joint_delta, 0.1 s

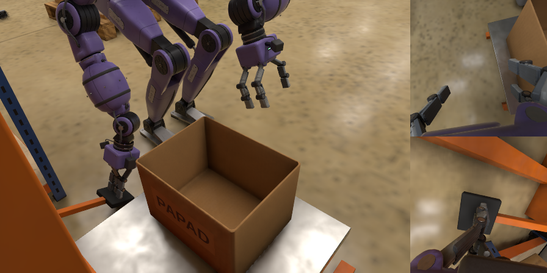R joints 19 20 -6 56 -18 -39 33, 181 -433 76, 0 -42 -91, 0 -91 42, 0. L joints 70 30 -63 103 11 -87 -100, 533 -49 396, 42 0 -91, 0 -100 0, 128. Torso joints 159. Camera 945 -707 873, -57 53 -62, 72 69 -7

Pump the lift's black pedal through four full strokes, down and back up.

R453510490609523439485500 L501500500500500499500500
